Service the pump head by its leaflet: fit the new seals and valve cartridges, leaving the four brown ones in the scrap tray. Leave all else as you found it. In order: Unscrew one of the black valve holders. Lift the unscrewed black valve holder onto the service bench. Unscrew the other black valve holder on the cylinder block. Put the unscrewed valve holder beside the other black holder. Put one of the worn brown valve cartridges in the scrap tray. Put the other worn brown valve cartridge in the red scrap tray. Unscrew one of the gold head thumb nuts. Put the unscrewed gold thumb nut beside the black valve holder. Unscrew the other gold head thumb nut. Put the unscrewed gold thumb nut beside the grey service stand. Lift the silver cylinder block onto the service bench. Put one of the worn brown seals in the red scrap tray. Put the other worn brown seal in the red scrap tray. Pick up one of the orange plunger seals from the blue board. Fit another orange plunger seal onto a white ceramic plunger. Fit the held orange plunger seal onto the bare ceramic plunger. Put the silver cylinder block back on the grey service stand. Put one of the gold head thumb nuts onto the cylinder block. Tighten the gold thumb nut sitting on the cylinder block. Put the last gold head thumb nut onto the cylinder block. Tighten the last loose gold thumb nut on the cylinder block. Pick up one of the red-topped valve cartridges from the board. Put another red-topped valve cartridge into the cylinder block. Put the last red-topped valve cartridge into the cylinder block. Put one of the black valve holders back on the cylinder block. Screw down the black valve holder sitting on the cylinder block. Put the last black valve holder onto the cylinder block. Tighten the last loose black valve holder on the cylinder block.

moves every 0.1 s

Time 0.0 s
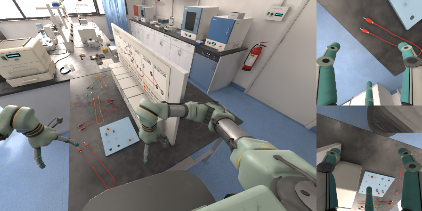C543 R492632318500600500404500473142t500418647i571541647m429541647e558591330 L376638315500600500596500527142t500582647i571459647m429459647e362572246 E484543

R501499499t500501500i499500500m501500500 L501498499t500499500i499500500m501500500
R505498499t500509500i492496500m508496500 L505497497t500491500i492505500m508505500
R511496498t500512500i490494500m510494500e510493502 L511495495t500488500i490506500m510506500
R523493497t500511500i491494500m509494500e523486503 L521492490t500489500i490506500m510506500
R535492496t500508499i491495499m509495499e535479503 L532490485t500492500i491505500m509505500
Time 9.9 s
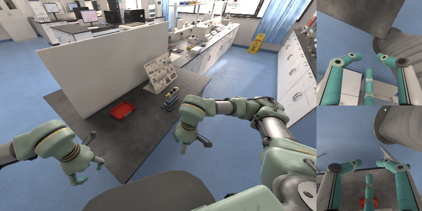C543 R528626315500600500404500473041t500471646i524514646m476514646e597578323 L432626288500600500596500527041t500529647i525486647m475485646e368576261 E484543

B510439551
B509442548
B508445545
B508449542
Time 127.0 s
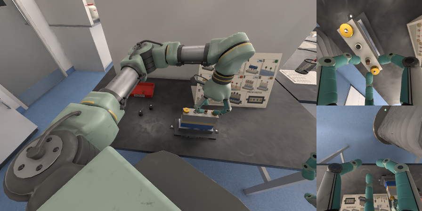C546 R586576259500600500420500560041t500471646i524514646m476514646e635545218 L551592330500600500511500599045t500531633i526485633m474485633e486546352 E537546

L498499500
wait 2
L497500498t500494500i493504500m507504500
L496502497t500490500i490506500m510506500
L496504497t500489500m510506500
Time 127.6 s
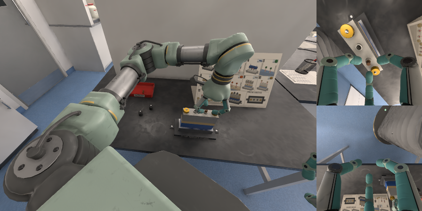C546 R586576259500600500420500560041t500471646i524514646m476514646e635545218 L551592330500600500511500599034t500526633i521487633m478488633e485547352 E537546

L497505498t500496500m505503500
L498505499t500498500m503501500
L498504499t500498500
Lt500502499i499501499
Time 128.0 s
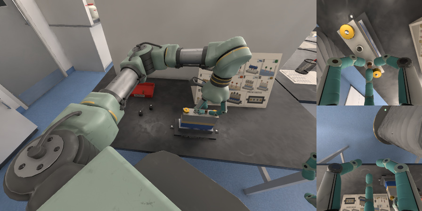C546 R586576259500600500420500560041t500471646i524514646m476514646e635545218 L550594329500600500511500599022t500520633i516491633m484491633e485548352 E537546

Lt500499499i496502498m504503498
Lt500498500i499500500m500501500
hold
Li502499501
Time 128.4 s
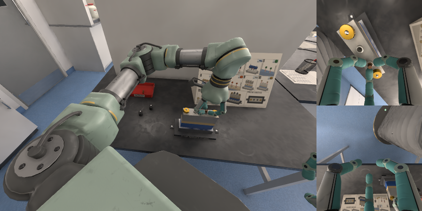C546 R586576259500600500420500560041t500471646i524514646m476514646e635545218 L550594329500600500511500599019t500518633i514491632m485492632e485548352 E537546

Lm499499500
Lt500495500i496503500m504502500
Li496503500
Lt500495500i496503500m504502500
Lt500495500i495503500m505502500
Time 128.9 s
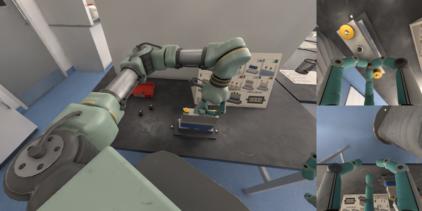C546 R586576259500600500420500560041t500471646i524514646m476514646e635545218 L550594329500600500511500599012t500514633i512493633m488493633e485548352 E537546

Lt500501500i495502500m501500500
Lt500501499i495502500m500500499
Lt500498498i498501498m502502498
Lt500496498i497501497m504503497
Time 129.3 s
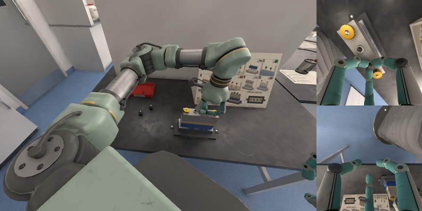C546 R586576259500600500420500560041t500471646i524514646m476514646e635545218 L550594329500600500511500599010t500514633i509495634m488493633e485548352 E537546

hold
L498498500
L498496499i497502498
L498495500
L498493499
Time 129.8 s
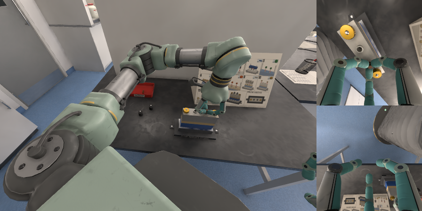C546 R586576259500600500420500560041t500471646i524514646m476514646e635545218 L550594329500600500511500599007t500512633i508495632m489494632e485548352 E537546

L498491499
L499490499
L499488499t500498499
L499486499m502501499
